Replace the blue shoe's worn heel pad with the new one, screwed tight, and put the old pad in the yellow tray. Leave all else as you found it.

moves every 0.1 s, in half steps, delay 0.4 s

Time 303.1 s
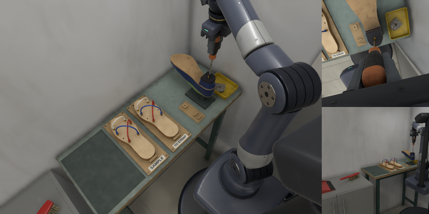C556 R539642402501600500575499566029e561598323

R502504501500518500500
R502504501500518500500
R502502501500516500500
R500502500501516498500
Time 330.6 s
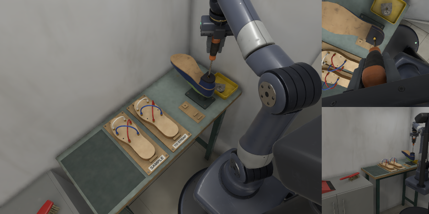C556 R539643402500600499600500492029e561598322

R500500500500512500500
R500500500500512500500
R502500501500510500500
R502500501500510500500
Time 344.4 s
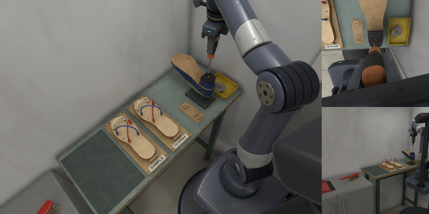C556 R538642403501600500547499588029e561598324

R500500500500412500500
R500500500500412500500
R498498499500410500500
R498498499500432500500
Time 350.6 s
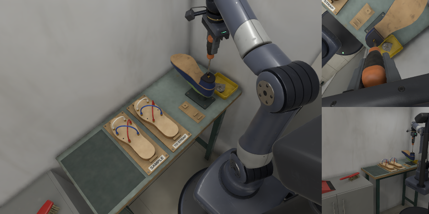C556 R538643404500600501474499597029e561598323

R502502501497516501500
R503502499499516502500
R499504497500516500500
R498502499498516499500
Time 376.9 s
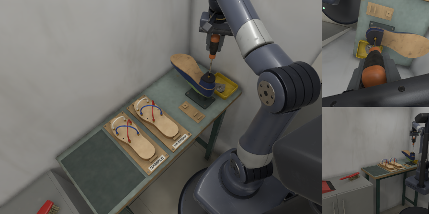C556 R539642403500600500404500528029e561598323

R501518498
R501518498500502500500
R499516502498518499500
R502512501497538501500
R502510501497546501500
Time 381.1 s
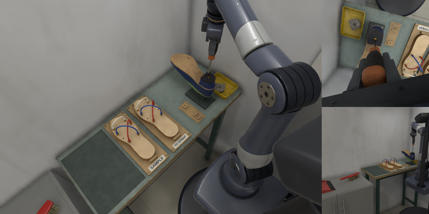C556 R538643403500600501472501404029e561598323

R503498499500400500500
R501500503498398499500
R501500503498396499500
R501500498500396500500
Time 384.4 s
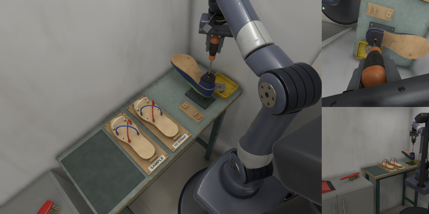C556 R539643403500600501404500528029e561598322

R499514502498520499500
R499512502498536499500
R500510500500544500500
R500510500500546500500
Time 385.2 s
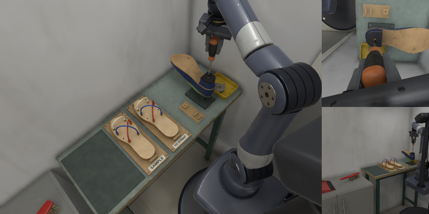C556 R538644403500600501415499553029e561598322

R497510501501592498500
R499508502500594500500
R503510504499592502500
R504508502501592503500
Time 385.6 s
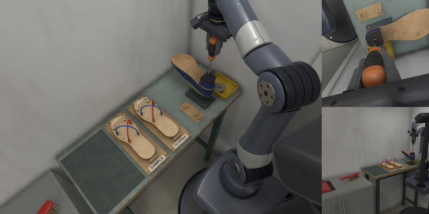C556 R539644403500600500446500584029e561598323

R499508502500592500500
R499510502500592500500
R501510503500592500500
R500508500502592501500
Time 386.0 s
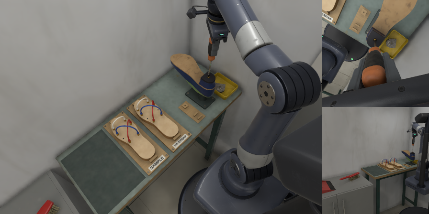C556 R539644403500600500512500599029e561598323

R502508501502594501500
R502508501502590501500
R500510504500592500500
R501510503500592500500
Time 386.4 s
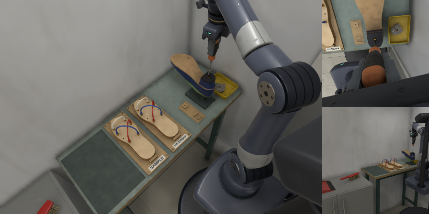C556 R539644403500600500573500568029e561598323

R498508504501592498500
R500508500503590499500
R500508500503592499500
R502510501502592501500
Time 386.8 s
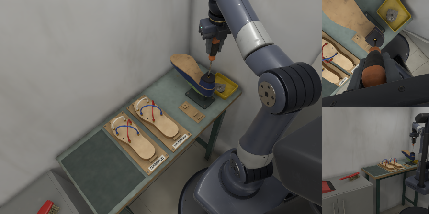C556 R539644403500600500600500506029e561598323

R501510503500594500500
R501508503500590500500
R499508502501592498500
R500508500503594499500
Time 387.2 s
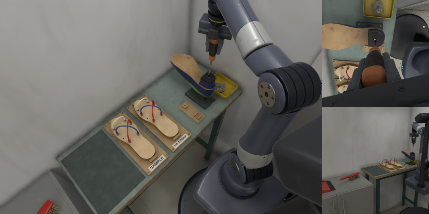C556 R539644403500600500581500441029e561598323

R500510500503592499500
R503510504500590500500
R501510503500562500500
hold
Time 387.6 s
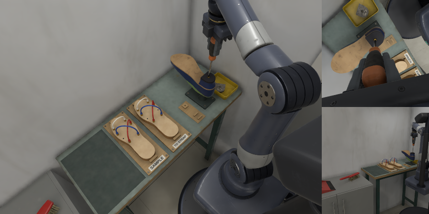C556 R539644403500600500533500405029e561598323

hold
hold
R499494502
R501490503
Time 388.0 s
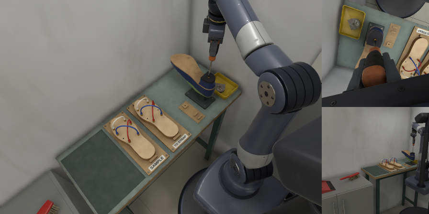C556 R539644403500600500472500404029e561598323

hold
R502498501500494500500
R500498500500458500500
R500498500500418500500
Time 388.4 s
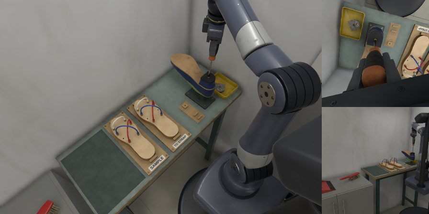C556 R538643403500600500472500404029e561598323

R503500499500400500500
R503500499500396500500
R503500499500396500500
R502500501500396500500
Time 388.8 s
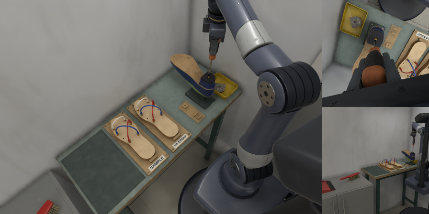C556 R538643403500600500503500400029e561598323

R499500502498398499500
R499500502498396499500
R500500500500396500500
R500500500500400500500
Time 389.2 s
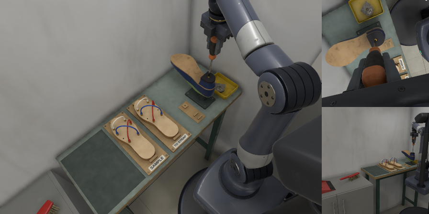C556 R539643403500600501573500432029e561598323

R500498500500396500500
R500498500500396500500
R500498500500398500500
R499500497501396498500
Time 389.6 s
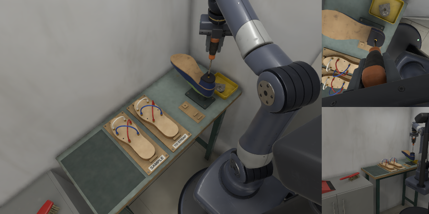C556 R539643403500600500600500493029e561598323

R499500497501396498500
R501498498500398500500
R501498498500396500500
R501498498500398500500
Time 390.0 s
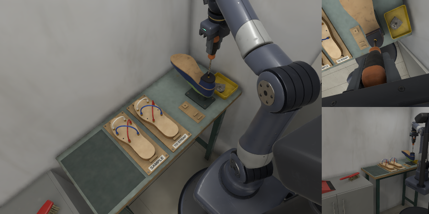C556 R538643403500600500568499574029e561598323

R502498501500400500500
R502500501500396500500
R502500501500394500500
R500498500500396500500
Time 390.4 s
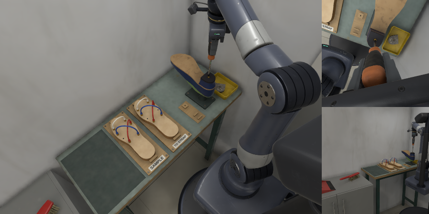C556 R538643403500600501497499600029e561598323

R500498500500398500500
R498498499501404498500
R498498499501440498500
R501500498500480500500
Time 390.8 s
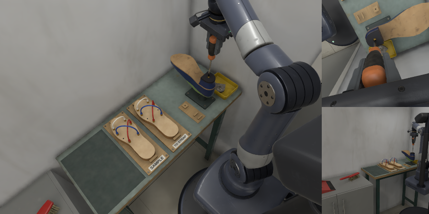C556 R539643403500600500434500575029e561598323

hold
hold
R500498500500500500500
R500504500
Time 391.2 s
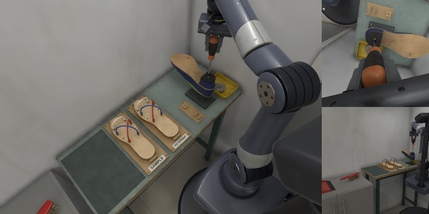C556 R538643403500600500404500529029e561598323

R503510499
R503516499
R501520498
R500522500
R499522502498504499500
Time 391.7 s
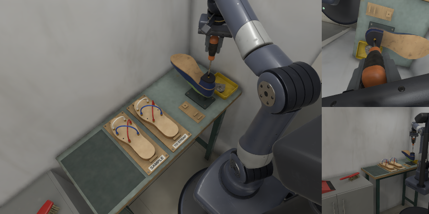C556 R538644403500600500404500528029e561598323

R501520503497520501500
R501518503497536501500
R499516502498544499500
R499514502498546499500
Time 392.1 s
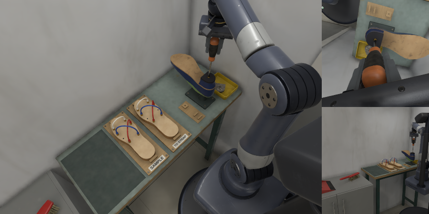C556 R538644403500600501404500529029e561598322

R499514502498546499500
R501514503497546501500
R502514501499542502500
R500514500500538500500
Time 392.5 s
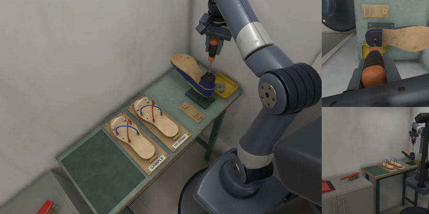C556 R538644403500600501417499556029e561598322

R498514504498534499500
R498514504498534499500
R500514500500536500500
R499514502500536500500
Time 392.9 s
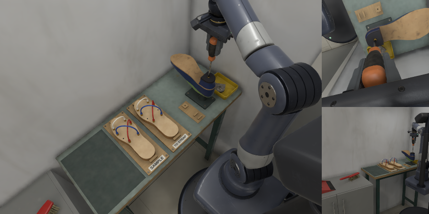C556 R539644403500600501439499579029e561598322

R502514501499536502500
R502514501499534502500
R499514502500534500500
R498514504498536499500
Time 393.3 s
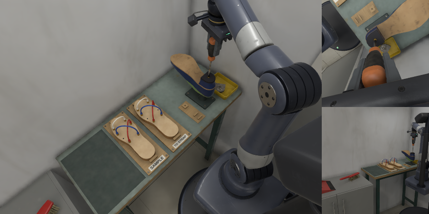C556 R539644403500600501462499592029e561598323

R498514504498536499500
R499514502500534500500
R499514502500536500500
R503514504499536502500
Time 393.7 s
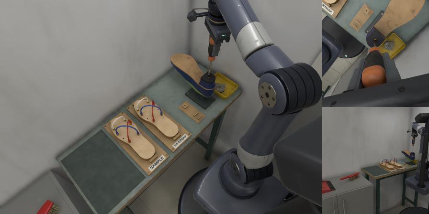C556 R539644403500600501487499599029e561598323

R503514504499534502500
R499514502500536500500
R497514501501536498500
R499514502500534500500
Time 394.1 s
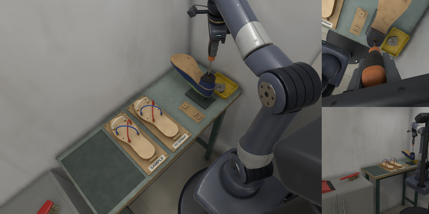C556 R539644403500600501510499600029e561598323

R499514502500534500500
R499514502500536500500
R501516503500534500500
R501514503500534500500
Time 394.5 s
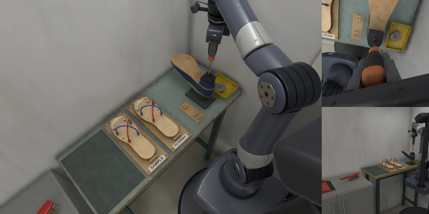C556 R539644403500600500538499592029e561598323

R501514503500536500500
R501514503500536500500
R501514503500534500500
R501516503500534500500
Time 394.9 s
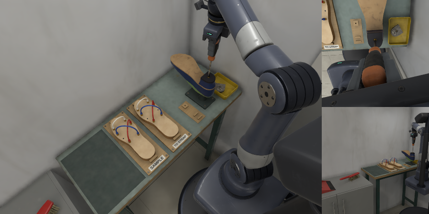C556 R539644403500600500560500580029e561598323

R501514503500536500500
R501514503500536500500
R499514502501536498500
R499514502501536498500
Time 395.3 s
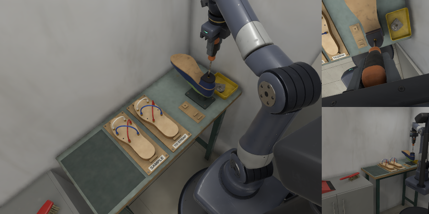C556 R539644403500600500579500561029e561598323

R501516503500534500500
R501514503500534500500
R501514503500534500500
R499514502501536498500
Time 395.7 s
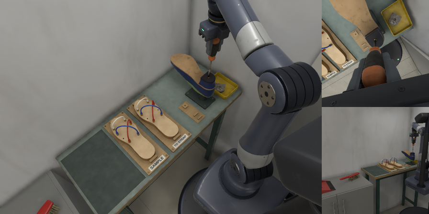C556 R539645403500600500592500538029e561598323

R499516502501536498500
R501514503500536500500
R501514503500534500500
R501514503500534500500
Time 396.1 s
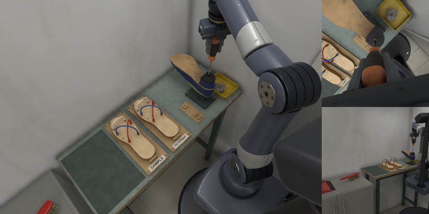C556 R539645403500600500599500513029e561598323

R499514502501536498500
R503514504500536500500
R503514504500534500500
R499514502501534498500
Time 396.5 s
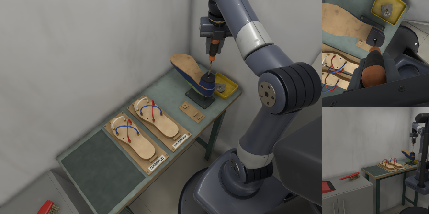C556 R539645403500600500599500487029e561598323

R499514502501536498500
R499514502501536498500
R503516504500534500500
R503514504500534500500
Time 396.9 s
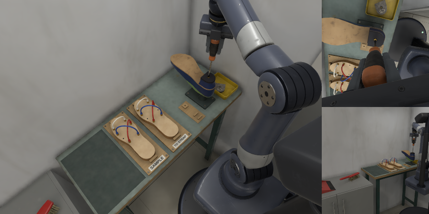C556 R539645403500600500593500462029e561598323

R499514502501536498500
R500514500501536498500
R499514502501534498500
R504514502500536500500
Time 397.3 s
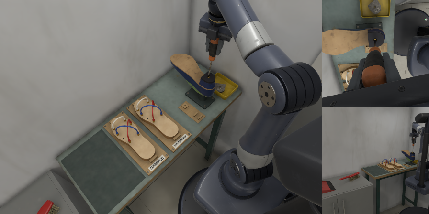C556 R539645403499600500580500439029e561598323

R504514502500536500500
R504514502500536500500
R498514504499534497500
R499514502499534497500
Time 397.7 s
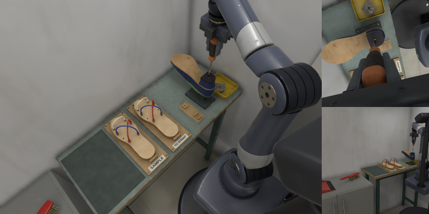C556 R539645403500600500561500421029e561598322

R500514500501534498500
R504514502500536500500
R503514504498536499500
R499514502499536497500
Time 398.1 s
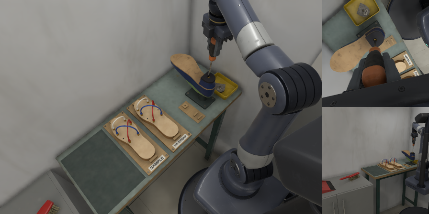C556 R539645403500600500539500408029e561598322

R499514502499534497500
R504514502500534500500
R502514501500536500500
R499514502499536497500
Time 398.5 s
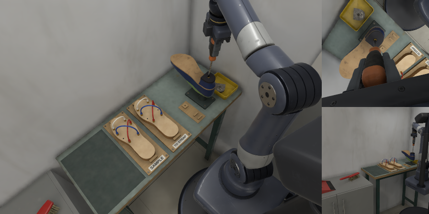C556 R539645403500600500513500401029e561598322

R499514502499534497500
R501514503498532499500
R502516501500522500500
hold
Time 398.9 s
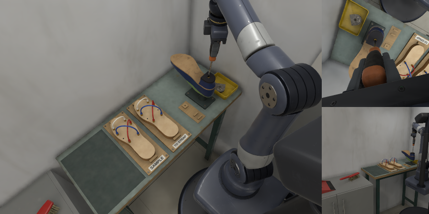C556 R539645403499600501490501400029e561598322

R502516501
hold
R499516502499502497500
R499516502499508497500
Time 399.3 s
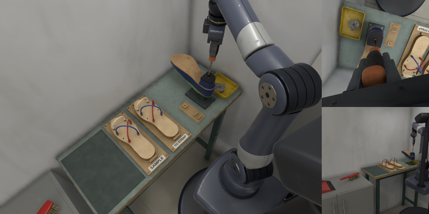C556 R539645403499600501472501404029e561598322

R501516503498516499500
R501516503498520499500
R501516503498520499500
R501516503498520499500
R501516503498520499500
